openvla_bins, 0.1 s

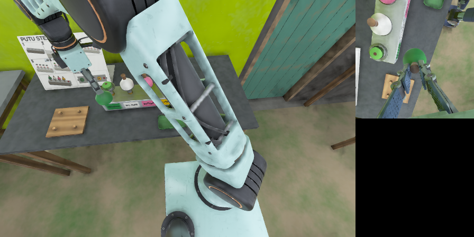R -320 -123 578, 0 50 87, 60 70 -40, 20. Base. Head -5 60. Camera 1530, 0 -50 -87

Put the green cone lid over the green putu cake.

128 128 128 128 128 128 26 129 136 128 128 128
